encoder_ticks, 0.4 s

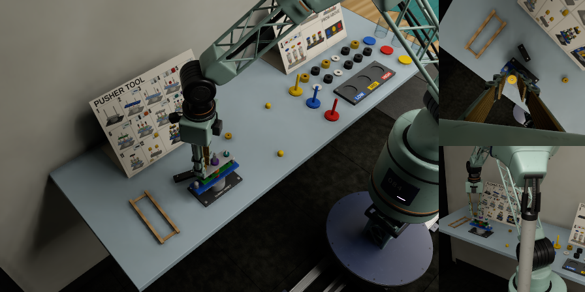R joints 32 36 97 0 47 -154, 703 -419 159, 0 0 -100, -84 -54 0, 36. Torso joints 105. Base. Camera 1187 209 1197, -42 -48 -77, -75 66 0
2411,2457,3150,2047,2586,292,36,105,0,0,2048

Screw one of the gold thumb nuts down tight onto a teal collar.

2411,2457,3149,2047,2587,292,0,105,0,0,2048
